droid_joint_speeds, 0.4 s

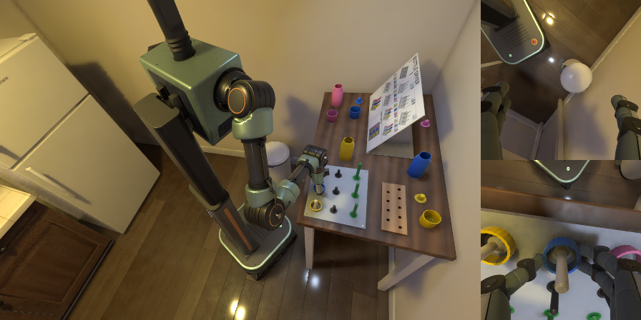R joints -34 24 117 14 -78 -27, 248 -339 40, 6 -8 -99, 78 63 0, 41, tips 0 -29 145, 12 29 147, -12 28 147. L joints -12 6 119 7 -107 -117, 346 258 123, 0 0 -100, 50 87 0, 126, tips 0 75 145, 12 -74 147, -12 -74 147. Torso joints 911. Base. Camera -219 -645 994, 28 57 -77, 72 -66 -23

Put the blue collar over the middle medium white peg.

[0.00, -0.02, -0.04, -0.02, 0.03, -0.02, 0.79, 0.000, 0.000, 0.000, 0.000, 0.000, 0.000, 0.000, 0.000, 0.000, 0.00, 0.00, 0.00, 0.00, 0.00, 0.00, 0.00, 0.000, 0.000, 0.000, 0.000, 0.000, 0.000, 0.000, 0.000, 0.000, 0.000, 0.000, 0.000, 0.000]
